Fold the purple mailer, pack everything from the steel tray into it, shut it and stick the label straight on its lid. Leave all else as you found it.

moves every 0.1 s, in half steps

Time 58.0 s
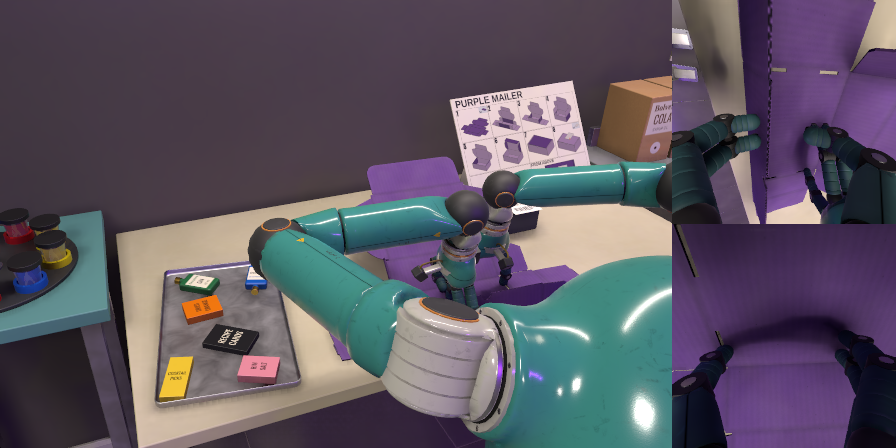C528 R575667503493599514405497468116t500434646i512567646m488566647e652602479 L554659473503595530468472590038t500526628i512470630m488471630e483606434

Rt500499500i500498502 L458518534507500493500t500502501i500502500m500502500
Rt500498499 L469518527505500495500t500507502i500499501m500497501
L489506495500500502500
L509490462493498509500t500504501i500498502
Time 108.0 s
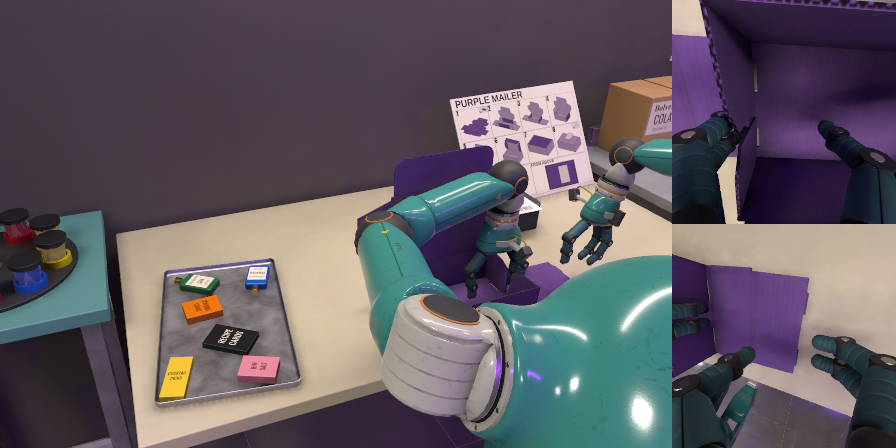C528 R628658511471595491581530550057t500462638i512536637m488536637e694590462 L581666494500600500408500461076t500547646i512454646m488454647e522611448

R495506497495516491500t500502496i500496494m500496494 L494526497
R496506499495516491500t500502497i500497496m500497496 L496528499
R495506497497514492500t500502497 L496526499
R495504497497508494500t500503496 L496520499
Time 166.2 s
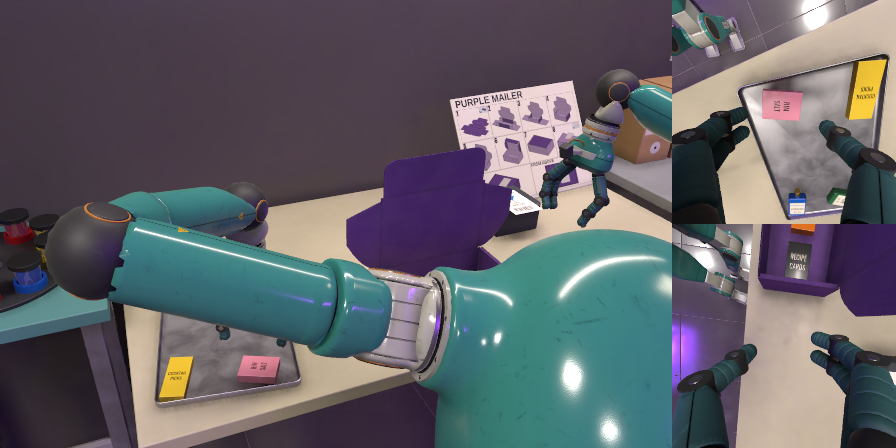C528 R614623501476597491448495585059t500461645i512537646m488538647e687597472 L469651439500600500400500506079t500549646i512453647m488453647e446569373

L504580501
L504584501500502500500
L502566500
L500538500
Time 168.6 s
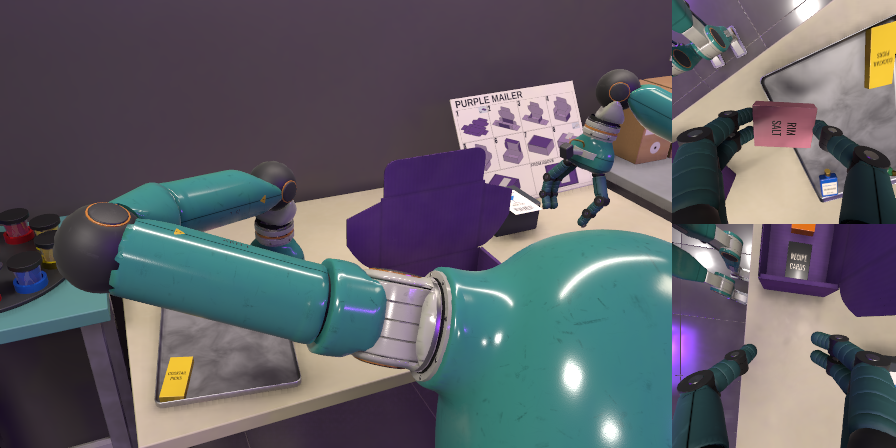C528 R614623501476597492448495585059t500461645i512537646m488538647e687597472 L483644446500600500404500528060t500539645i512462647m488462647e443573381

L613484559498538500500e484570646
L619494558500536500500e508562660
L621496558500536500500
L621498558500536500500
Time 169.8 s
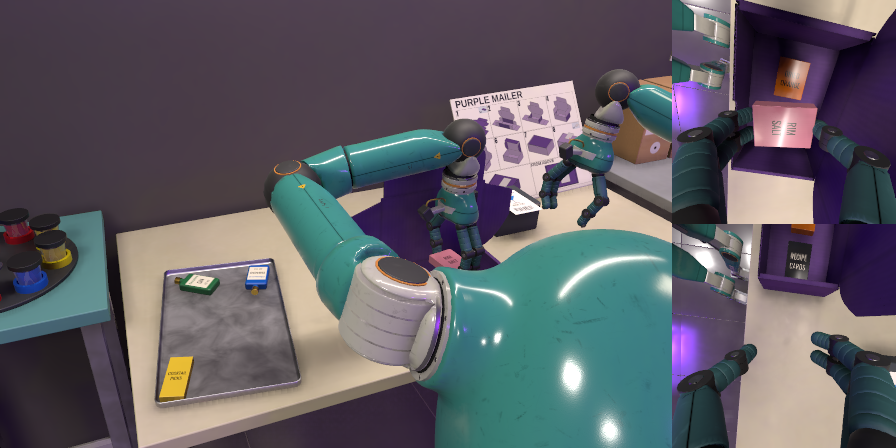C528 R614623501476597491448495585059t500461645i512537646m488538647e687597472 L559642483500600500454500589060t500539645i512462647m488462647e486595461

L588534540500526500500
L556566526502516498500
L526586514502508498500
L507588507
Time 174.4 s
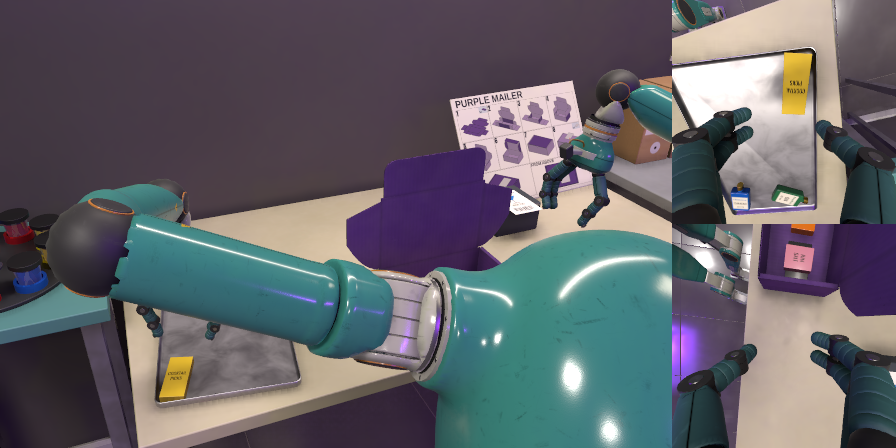C528 R614623501476597491448495585059t500461645i512537646m488538647e687597472 L440650442500600500400500495070t500544645i512457646m488457647e446568372

hold
L500520500
L499554496
L499572496
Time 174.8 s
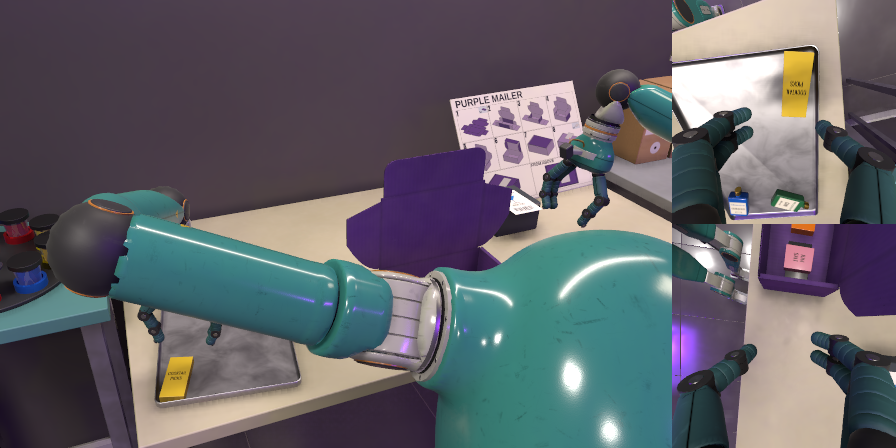C528 R614623501476597492448495585059t500461645i512537646m488538647e687597472 L439656442500600500400500494070t500544645i512457646m488457647e446569373

L499566496
L500550498
L502536500
L500522500t500498500i500502500m500502500
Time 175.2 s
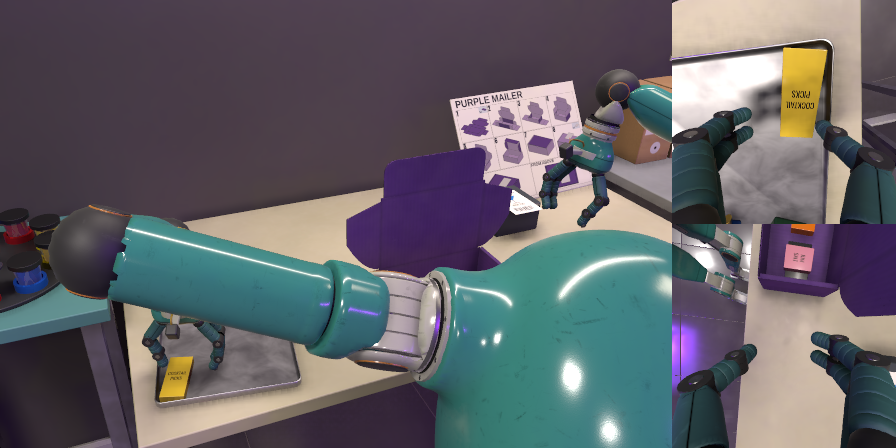C528 R614623501476597491448495585059t500461645i512537646m488538647e687597472 L439667441500600500400500495070t500544645i512457646m488457647e444572377

L498510500t500492500i500506500m500506500
L494502499t500495500i500505500m500505500
L494500499t500498500i500502500m500502500
Lt500494500i500506500m500506500
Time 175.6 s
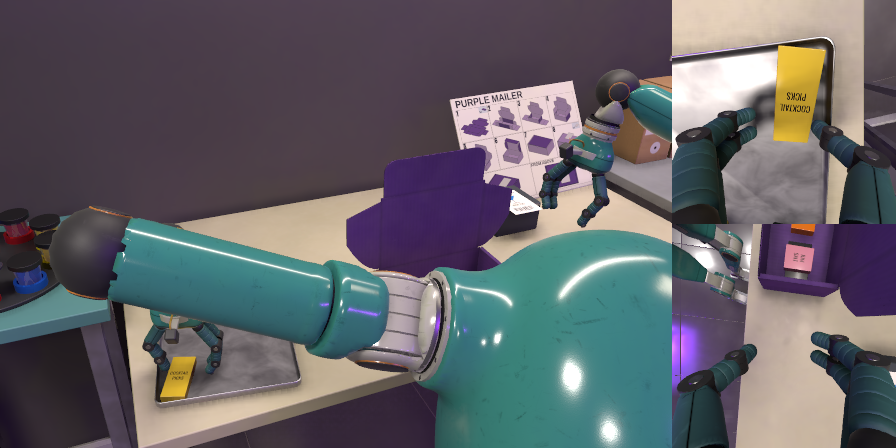C528 R614623501476597491448495585059t500461645i512537646m488538647e687597472 L439669441500600500400500495061t500539645i512461646m488462647e444572377

L496500501t500488498i500510499m500510499
L496500501t500487498i500510499m500510499
L496500501t500484497i500513498m500513498
L496500499i500510499m500510499
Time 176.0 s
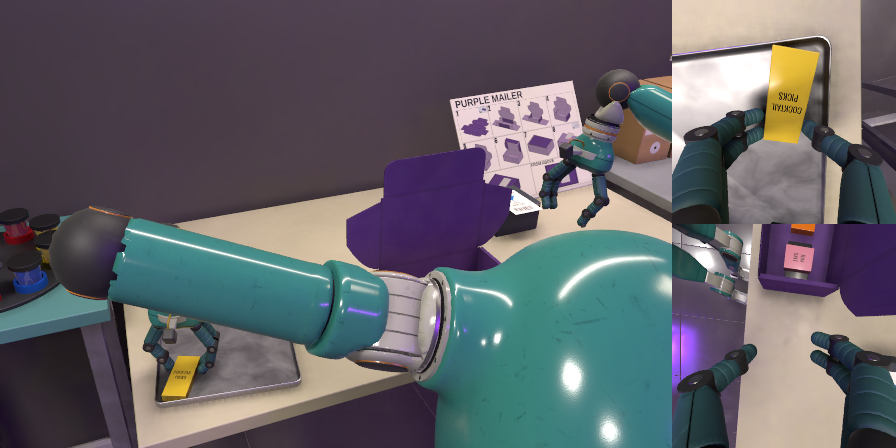C528 R614623501476597491448495585059t500461645i512537646m488538647e687597472 L438669441500600500400500495038t500526644i512472645m488471646e444572377

L496500499t500504502i500499501m500500501
L496498501t500506502
Lt500506502
L498500500
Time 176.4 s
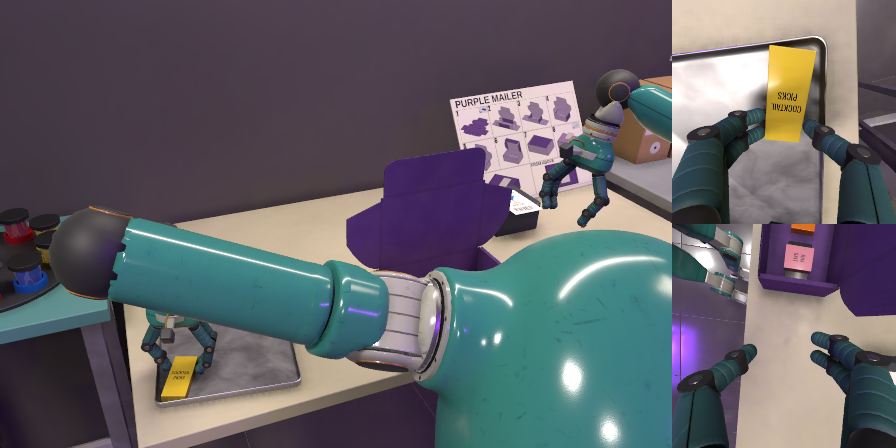C528 R614623501476597491448495585059t500461645i512537646m488538647e687597472 L437668441500600500400500495042t500530646i512471646m488471647e444572377

Lt500495500i500504500m500504500
Lm500505500
Lt500494499i500504500m500505500
Lt500496498m500503499
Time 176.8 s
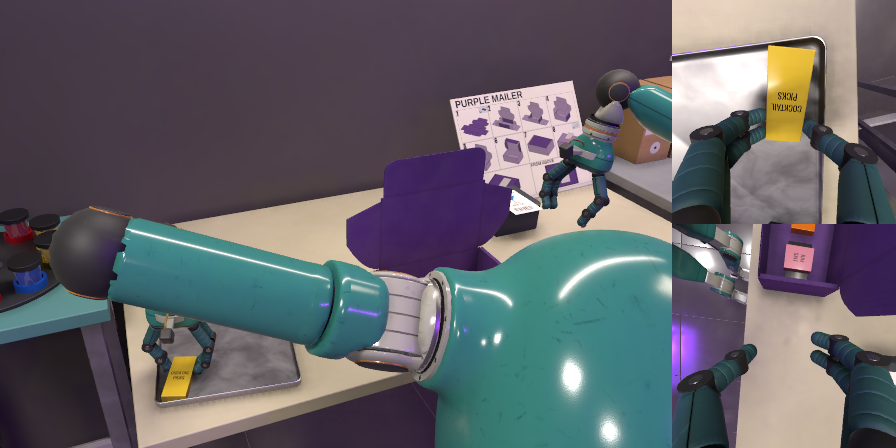C528 R614623501476597491448495585059t500461645i512537646m488538647e687597472 L437668441500600500400500495038t500528646i512474646m488473647e444572377

Lt500489497i500506499m500507498
Lt500484495i500511497m500512497
Lt500484495i500512497m500513497
Lt500483495i500513496m500514496
Lt500484495
hold
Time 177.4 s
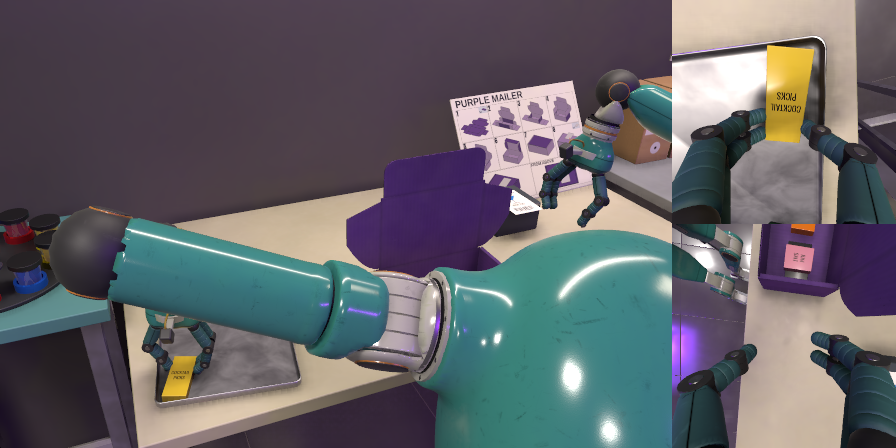C528 R614623501476597491448495585059t500461645i512537646m488538647e687597472 L437668441500600500400500495034t500526645i512475646m488474647e444572377

Lt500485495i500512497
L502492500
L504456501
L510414503500506500500
L540394509500518500500e512482472
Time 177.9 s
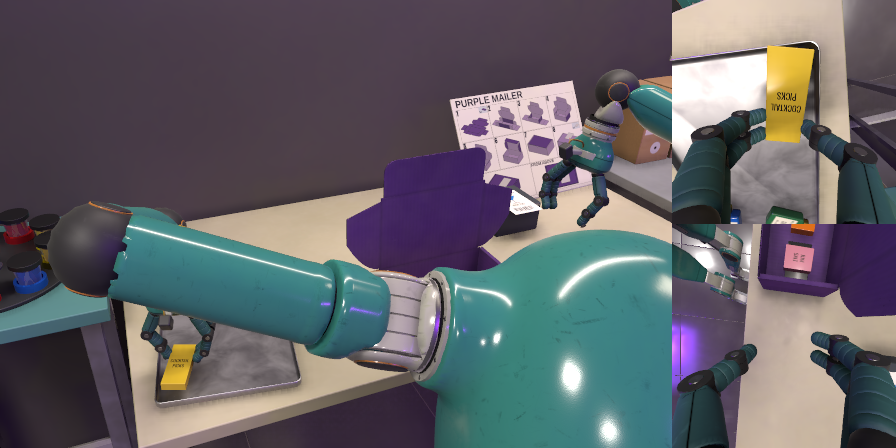C528 R614623501476597491448495585059t500461645i512537646m488538647e687597472 L438659442500600501400500496035t500526645i512475646m488474647e445569374

L571400516498532500500
L600428524498544500500
L619456528498554500500
L629478530500560500500
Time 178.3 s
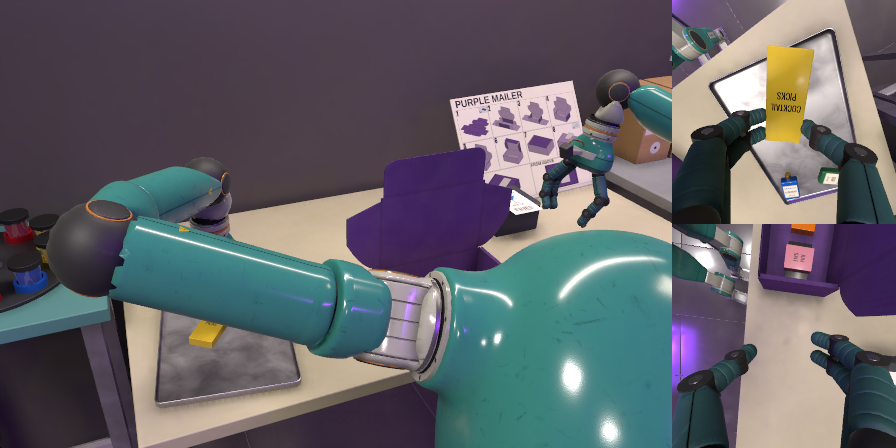C528 R614623501476597491448495585059t500461645i512537646m488538647e687597472 L458643447499600500404499527034t500526645i512475646m488474647e445569375

L633490530500562498500
L633494530500562498500
L633494530500562500500e488558619
L635494530500560500500e503556637
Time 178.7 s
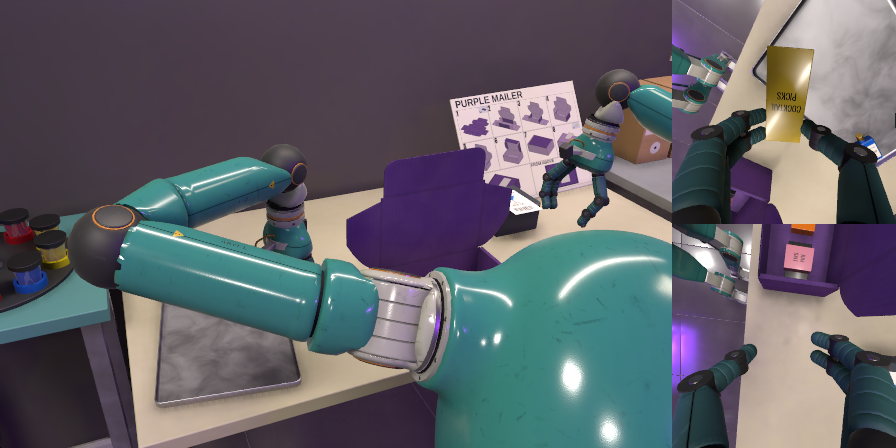C528 R614623501476597492448495585059t500461645i512537646m488538647e687597472 L487641453500600500426500568034t500526645i512475646m488474647e441580395

L636494533500558500500
L633498538498550500500
L629498544500542498500
L629500553500528498500
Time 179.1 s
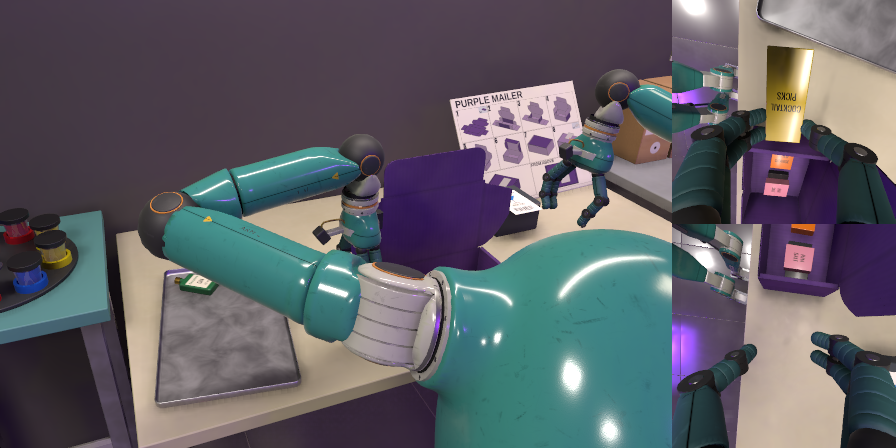C528 R614623501476597491448495585059t500461645i512537646m488538647e687597472 L516640461500600500457500590034t500526645i512475646m488474647e450592428

L626502561500516500500
L623504568500508500500e604512611
L616510567e603506589
L597532557
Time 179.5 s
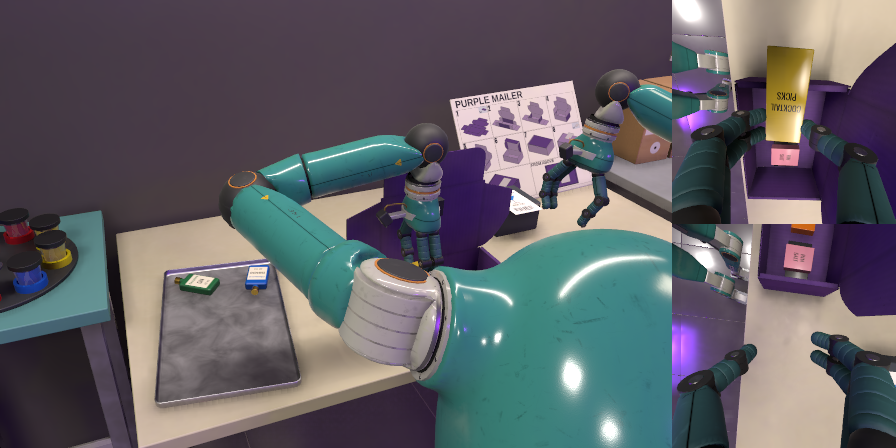C528 R614623501476597491448495585059t500461645i512537646m488538647e687597472 L542641475499600499464500593034t500526645i512475646m488474647e473595453

L573560544
L538582527
L512592510
L500580502
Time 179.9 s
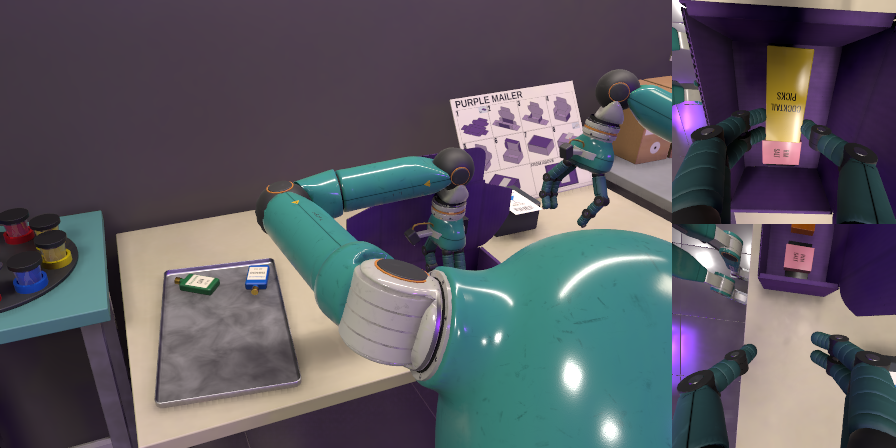C528 R614623501476597491448495585059t500461645i512537646m488538647e687597472 L552657481499600499464500593034t500526645i512475646m488474647e482604459

L498558500t500489497i500509497m500510497
L500530500t500496499i500503499m500503499
L500510500t500501500i500499500m500499500
Lt500502500i500498500m500498500
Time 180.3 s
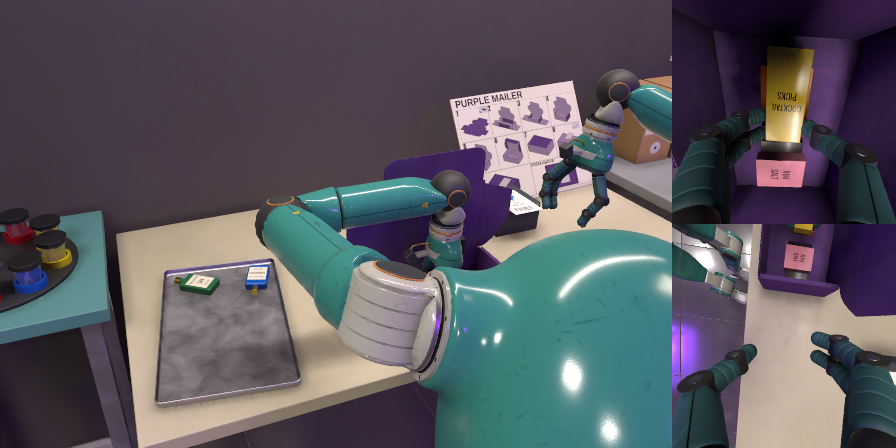C528 R614623501476597491448495585059t500461645i512537646m488538647e687597472 L552665481500600500464500593037t500527645i512474646m488473647e482609458

Lt500503500i500497500m500497500
Lt500504500i500496500m500496500
Lt500506500i500495500m500495500
Lt500504500
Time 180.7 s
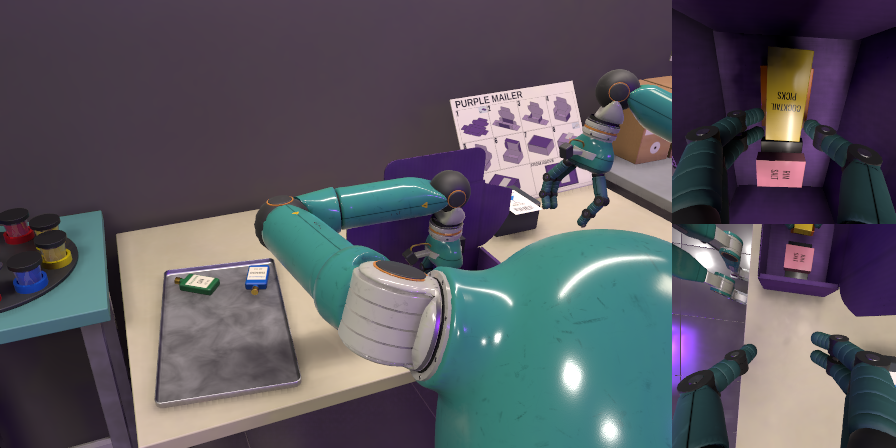C528 R614623501476597491448495585059t500461645i512537646m488538647e687597472 L552665481500600500464500593045t500532646i512470646m488469647e482609458

hold
hold
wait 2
L500450500
L495402497t500501500i500499500m500499500
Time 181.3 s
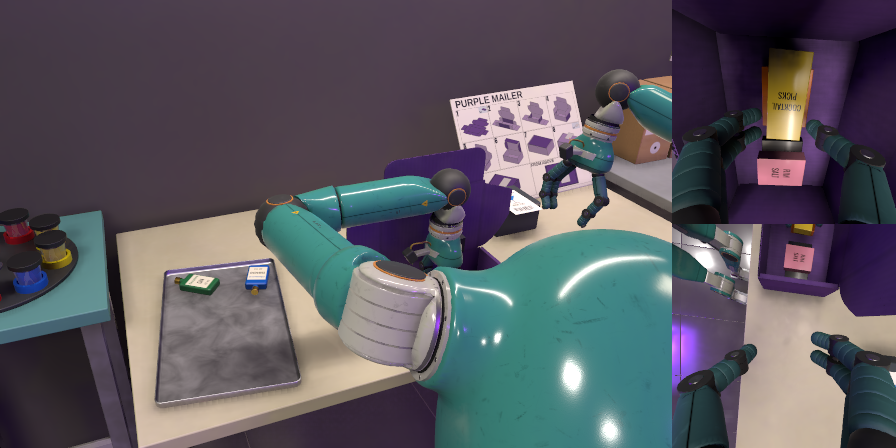C528 R614624501476597491448495585059t500461645i512537646m488538647e687597472 L552661481500600500464500593049t500534645i512468646m488467647e482607458

L480388487
L456404472t500503500i500497500m500498500e458434478
L423440452t500502500e427450452
L394476438t500503500i500497500m500497500e400472423
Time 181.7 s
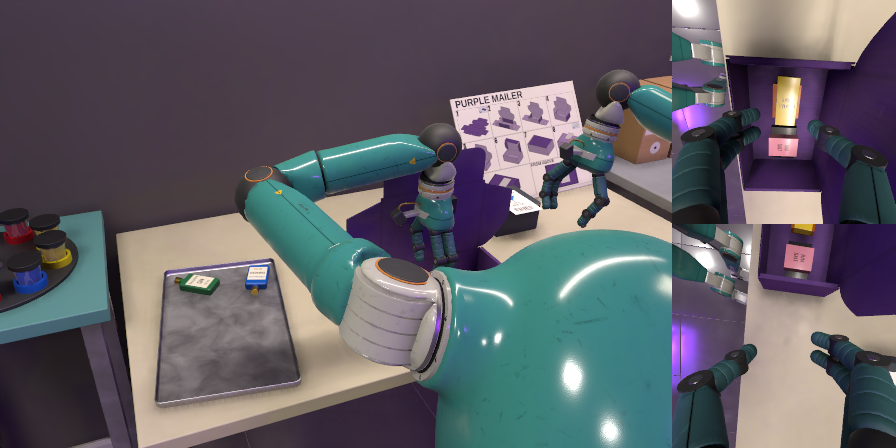C528 R614623501476597491448495585059t500461645i512537646m488538647e687597472 L543641476500600501464500593053t500536645i512466646m488466647e473594453

L380494436498502500500
L377498444498504500500t500502500i500498500m500497500
L373500469498510500500
L368502498498516500500t500501500m500499500
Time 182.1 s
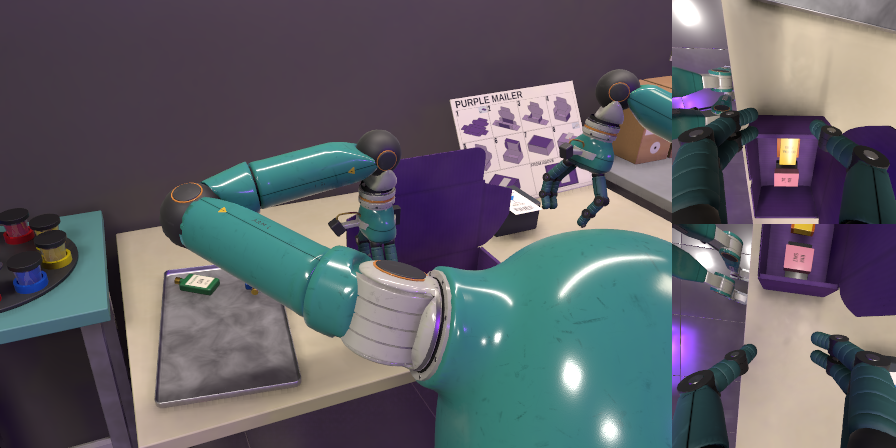C528 R614623501476597491448495585059t500461645i512537646m488538647e687597472 L516640465500600500467500595058t500538645i512464646m488463647e451591429

L370504526498522500500
L373506548500524500500
L377506560500526500500
L379506561500528502500e491498479
